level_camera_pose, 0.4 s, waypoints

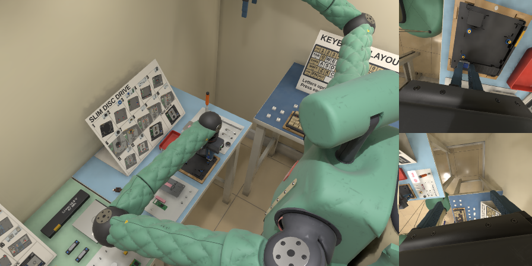R 215 753 1288, 0 100 0, 44 0 90, 110. L 45 1147 804, 0 100 0, -84 0 54, 14. Camera 1978, 0 78 63, 100 0 0
R554688572500600500544500590110 L511787451500600500416500554014

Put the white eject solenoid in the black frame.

L511788451500600500416500554008
